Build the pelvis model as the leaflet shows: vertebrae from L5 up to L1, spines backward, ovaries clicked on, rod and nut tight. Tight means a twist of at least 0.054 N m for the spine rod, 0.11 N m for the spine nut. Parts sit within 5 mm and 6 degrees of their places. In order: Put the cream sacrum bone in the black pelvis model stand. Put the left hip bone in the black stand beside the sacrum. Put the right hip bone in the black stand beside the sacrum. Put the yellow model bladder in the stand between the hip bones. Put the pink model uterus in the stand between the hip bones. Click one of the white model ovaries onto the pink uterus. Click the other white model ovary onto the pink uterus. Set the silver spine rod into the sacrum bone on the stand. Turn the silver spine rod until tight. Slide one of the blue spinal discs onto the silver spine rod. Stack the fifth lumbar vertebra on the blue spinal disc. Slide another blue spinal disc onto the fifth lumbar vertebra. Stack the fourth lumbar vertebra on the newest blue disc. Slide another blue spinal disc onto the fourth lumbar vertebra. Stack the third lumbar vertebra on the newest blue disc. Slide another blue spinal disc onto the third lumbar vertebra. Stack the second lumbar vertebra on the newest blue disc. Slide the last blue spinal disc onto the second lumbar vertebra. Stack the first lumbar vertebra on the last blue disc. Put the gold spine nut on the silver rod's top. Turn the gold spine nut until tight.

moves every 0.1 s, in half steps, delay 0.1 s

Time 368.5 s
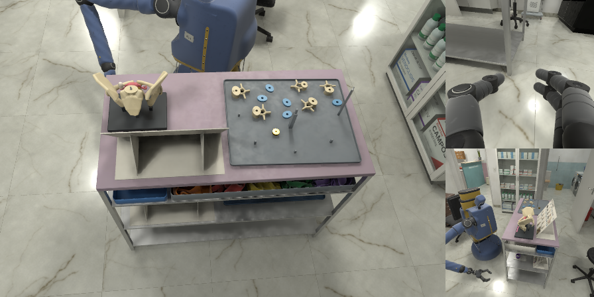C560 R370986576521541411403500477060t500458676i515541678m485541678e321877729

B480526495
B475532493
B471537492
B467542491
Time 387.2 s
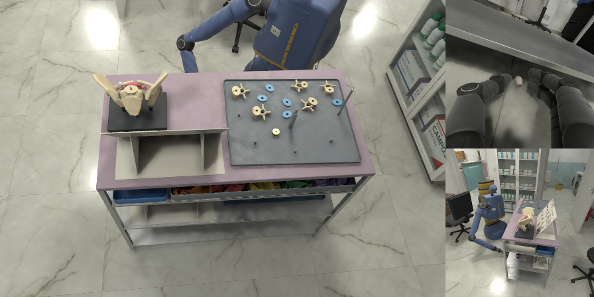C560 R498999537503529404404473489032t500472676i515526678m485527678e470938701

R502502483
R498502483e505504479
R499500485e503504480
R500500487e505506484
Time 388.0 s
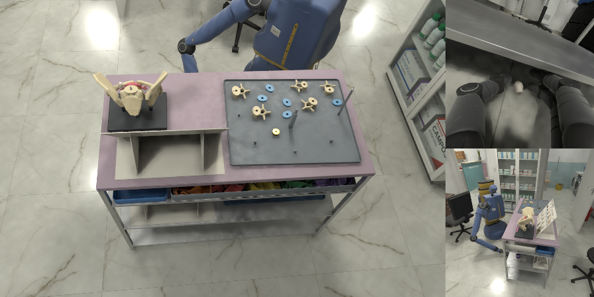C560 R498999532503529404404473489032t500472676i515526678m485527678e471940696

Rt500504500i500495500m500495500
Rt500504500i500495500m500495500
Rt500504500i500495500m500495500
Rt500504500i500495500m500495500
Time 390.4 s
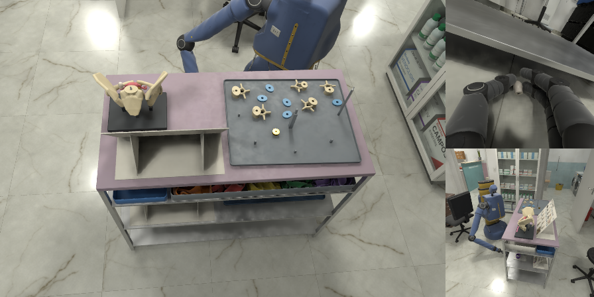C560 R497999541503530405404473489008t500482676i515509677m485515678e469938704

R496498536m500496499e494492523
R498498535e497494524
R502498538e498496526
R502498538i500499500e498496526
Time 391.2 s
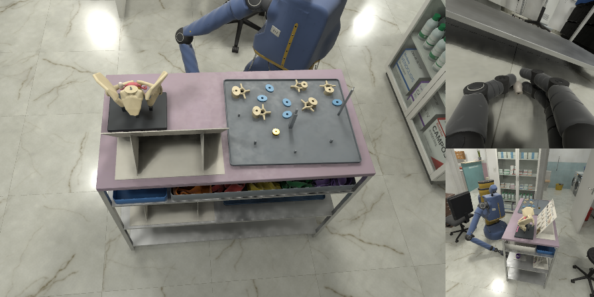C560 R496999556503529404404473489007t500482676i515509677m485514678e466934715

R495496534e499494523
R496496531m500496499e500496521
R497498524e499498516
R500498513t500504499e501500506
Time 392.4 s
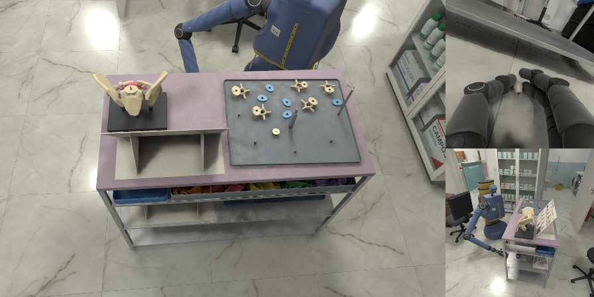C560 R495999564506530405405473485006t500482676i515507676m485514678e465931721

R490498515505478502500
R489496513505476502500
R490496512504476500500
R489496513504476500500
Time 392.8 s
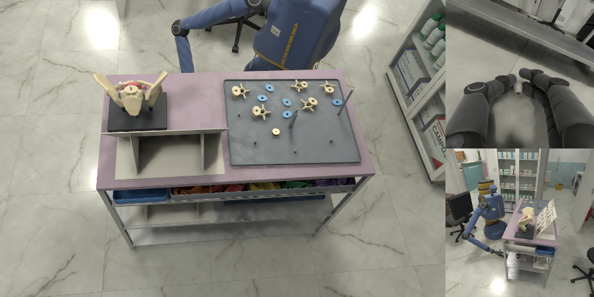C560 R493999567522534409409473468006t500482676i515507676m485514678e460923720

R489498513504476500500
R490494512502476499500e481472481
R490496512500474500500
R489496513499474498500
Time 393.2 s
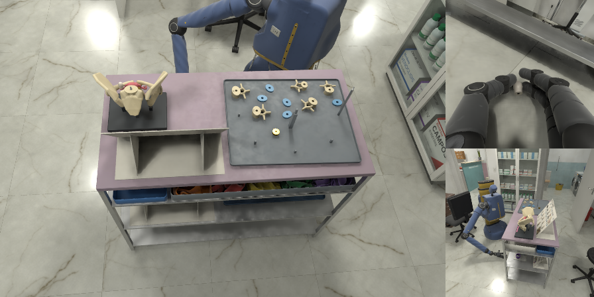C560 R491999571538535414416474452006t500482676i515507676m485514678e456917717

R489496513499476498500
R490494512496476497500
R490494512495476498500
R491498514496478497500
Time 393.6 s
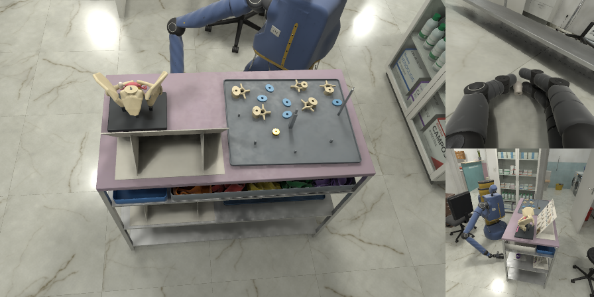C560 R490999574553532421425474439006t500482676i515507676m485514678e454915713

R492498511496482497500
R494500506496488497500
R497502504497492499500
R499502503
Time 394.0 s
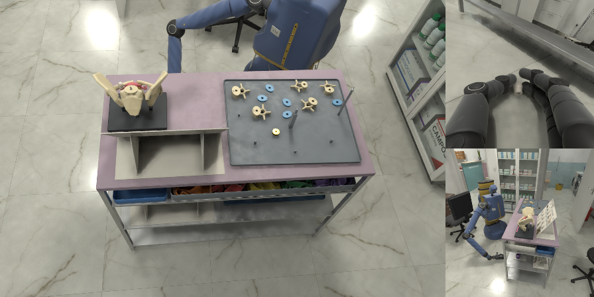C560 R488999576561529426431473432006t500482676i515507676m485514678e454916709

R500502500
R500502500
hold
R500498500t500503499m500496498
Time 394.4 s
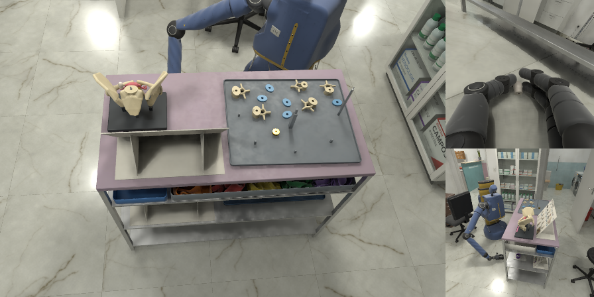C560 R488999576561529427432473432006t500482676i515507676m485514678e455916709

Rt500501500m500499500
Rt500499500i500501500m500501500
Rt500498500i500503500m500502500
Rt500496500i500504500m500503500
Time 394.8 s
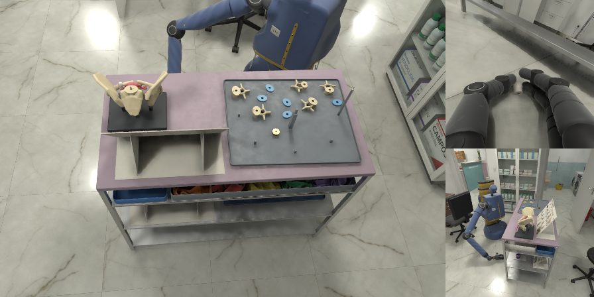C560 R488999576561529427432473432008t500481676i515508676m485515678e455916709

Rt500496500i500505500m500504500
Rt500488500i500516501m500512500
Rt500490500i500515502m500510500
Rt500495500i500512501
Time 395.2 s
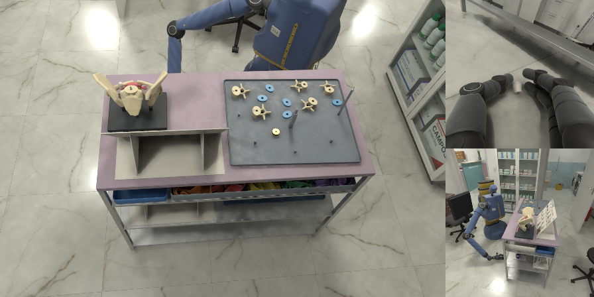C560 R488999576561529427432473432030t500471677i515521677m485525678e455916709

Ri500506501
R500496500
R502488499501500502500
R504478498506500506500
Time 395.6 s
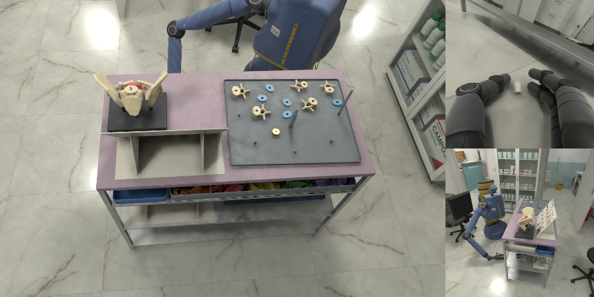C560 R488999576561529427432473432034t500471677i515527678m485527678e455916709

R504468498511500512500
R501460497516498521500
R501458497525496530500
R507462496532494540500e466418491
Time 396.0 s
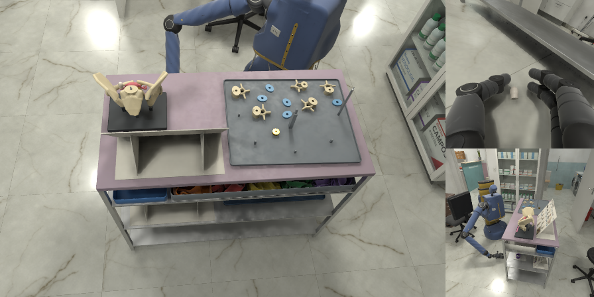C560 R489999575556546431436471429034t500471677i515527678m485527678e448902710

R509472495538492546500e470422469
R510482493540490546500e474430439
R509488491546488548500e481436408
R510492490549488549500e489444381
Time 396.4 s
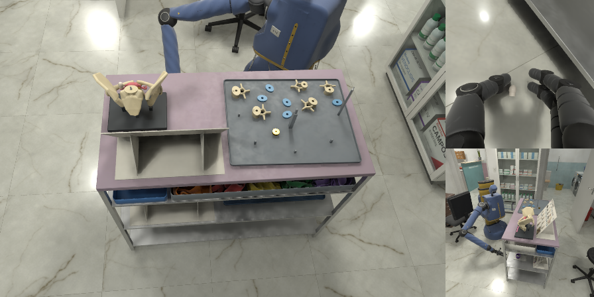C560 R490999575538579452450474417034t500471677i515527678m485527678e443887700

R510492488548488547500e500450355
R511494487549486549500e514468339
R511494487548486544500e529480328
R510496488547488541500e542494331
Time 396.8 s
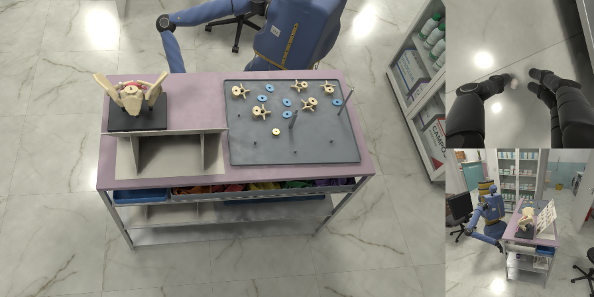C560 R492999574511598483465488407034t500471677i515527678m485527678e445879671

R506496490538492534500e547500353
R507496492530492527500
R506496494524494519500
R505498497515498512500
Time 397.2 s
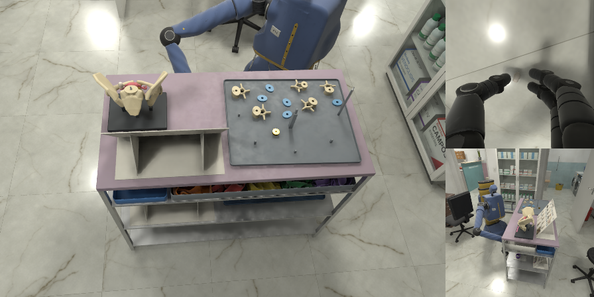C560 R492999573492600504472502404034t500471677i515527678m485527678e453878647

R504498498508500507500
hold
hold
hold
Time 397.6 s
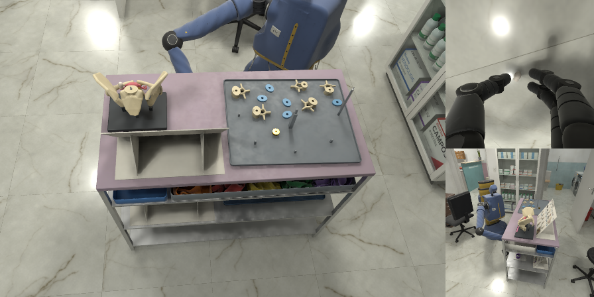C560 R492999573489599508472504404034t500471677i515527678m485527678e455878643

R501508502501496502500t500501500i500499500m500498500
R499518503500494500500t500504499i500497499m500496499
R497528506500492500500t500501500i500499500m500498500
R494534510500488500500t500504499i500497499m500497499
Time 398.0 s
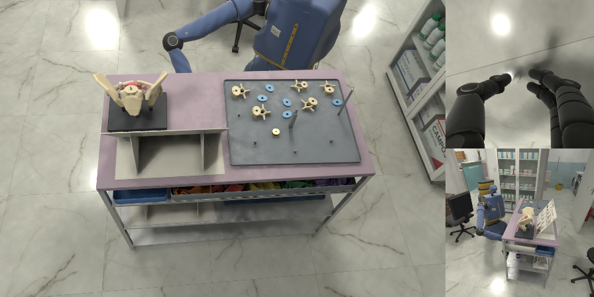C560 R492999573489599508476505403030t500473676i515525678m485525678e456881643

R496532509500488500500t500501500i500499500m500499500
R495524507500492500500t500503499i500497499m500497499
R497516504t500500501i500500501m500499500
R498512501m500501501
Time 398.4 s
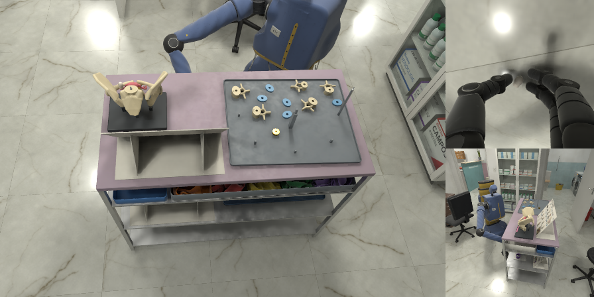C560 R491999575488599507482505402026t500475676i515523677m485523677e456884643

R498508501i500501501m500502501e503504494
R499508503i500503501e503504494
R500508504t500505500i500498502m500494500
Rm500494500
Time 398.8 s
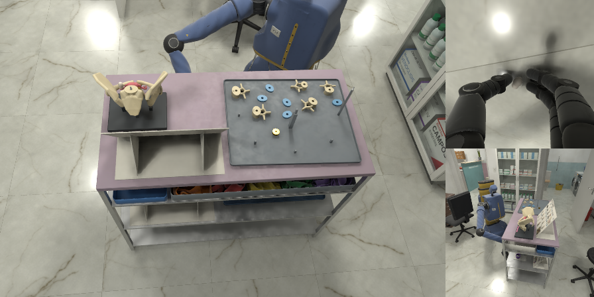C560 R490999574489599506482504402025t500475677i515521676m485524678e456884643

Rt500506500i500499502m500494500
Rt500505500i500498502m500494500
Rt500505500i500497501m500494500
Rt500505500m500494500
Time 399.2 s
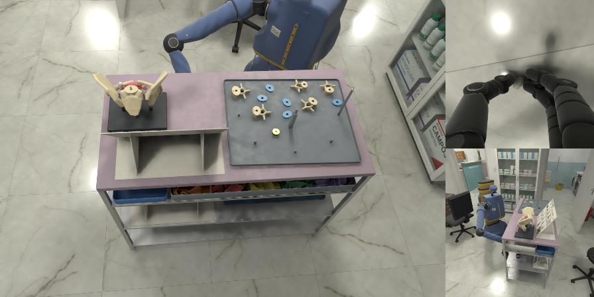C560 R490999574489599506482504402014t500482677i515520677m485516679e456884644

Rt500501500i500497501m500499500
Rm500499499
hold
Ri500496501
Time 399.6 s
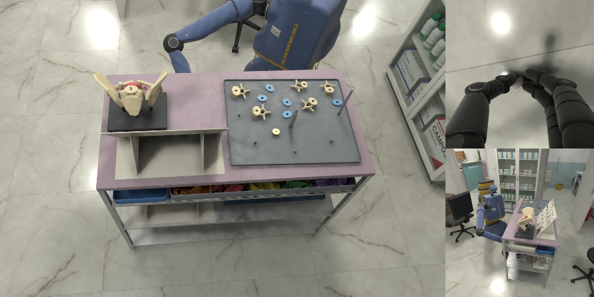C560 R490999574489599506482504402013t500482677i515519677m485516679e456884644

hold
hold
R500504509i500496500
R500498509i500495500
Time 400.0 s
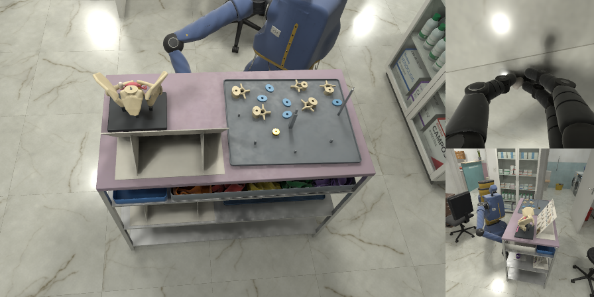C560 R490999574489599506482504402013t500482677i515519678m485516679e456883644

R499492507502498499500
R497488504497498495500i500495500
R496484502490500485500i500495500
R496486502485500476500i500495500
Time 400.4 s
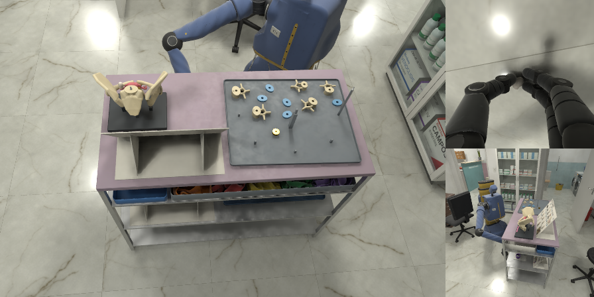C560 R490999575494600503483502402010t500482677i515513678m485516679e453882650

R493490504482500471500i500495500
R495492503480500467500i500495500e472506592
R494496506480500466500t500505498i500499499m500496499e476510592
R493496504478500467500t500507497i500499498m500495498e482516589
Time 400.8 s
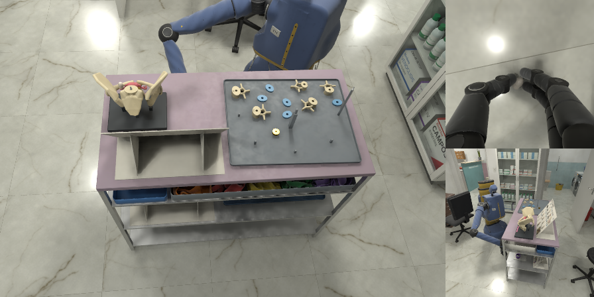C560 R490999575517598490482493402007t500482677i515508678m485516679e447883667

R494496506478500467500t500506498e487522582
R491496505477500465500i500499500m500494498e491524577
R490496503477502465500e496528565
R493498504478502467500m500493498
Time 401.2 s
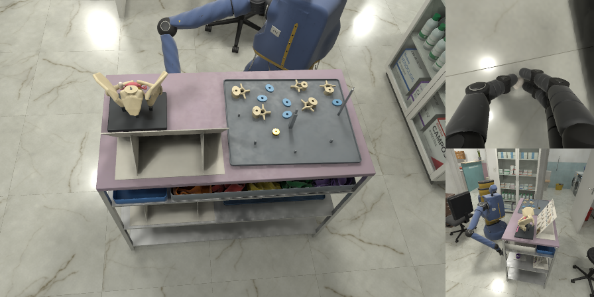C560 R489999576540589476479484404005t500484676i515508677m485516679e445887682

R495498503478500467500
R494500506478500467500
R494500506478500467500
R494502506478500467500
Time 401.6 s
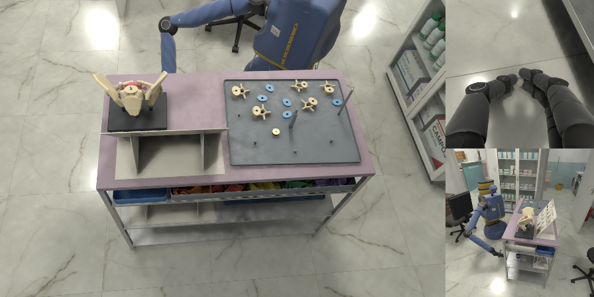C560 R488999576559572464474475407005t500484676i515507677m485516679e446894691

R496502505478502467500
R496502505480502466500
R493502504478500467500
R495504503479500468500
